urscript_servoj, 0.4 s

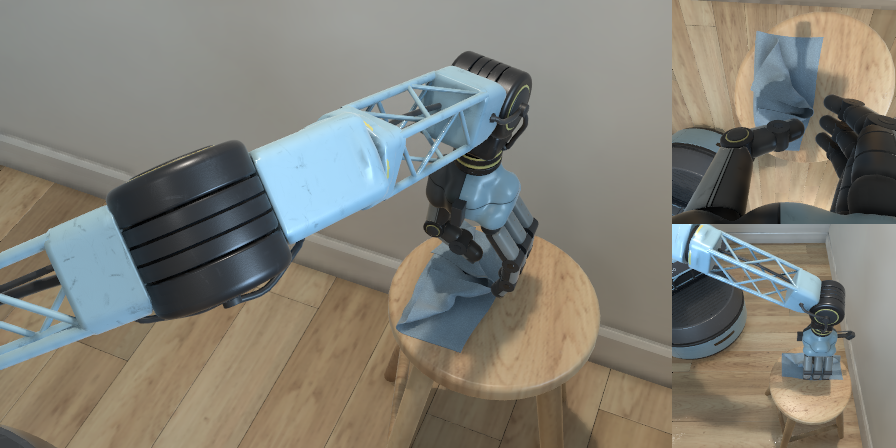R joints 24 60 54 77 -49 67 80, 854 79 515, -1 1 -100, 70 -71 -1, 24, tips 0 13 159, 30 60 178, 0 61 178, -30 60 178. Torso joints 80. Camera 421 -649 1480, 22 64 -73, 94 -35 -3
servoj([0.4125, 1.0508, 0.9404, 1.3482, -0.8529, 1.1775, 1.4050])
rq_move(214)
set_thumb([0.000, 0.013, 0.159])
set_index([0.030, 0.060, 0.178])
set_middle([0.000, 0.061, 0.178])
set_ring([-0.030, 0.060, 0.178])
set_torso([0.080])

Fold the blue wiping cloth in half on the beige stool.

servoj([0.4349, 1.0658, 0.9988, 1.3331, -0.8990, 1.2220, 1.1765])
rq_move(215)
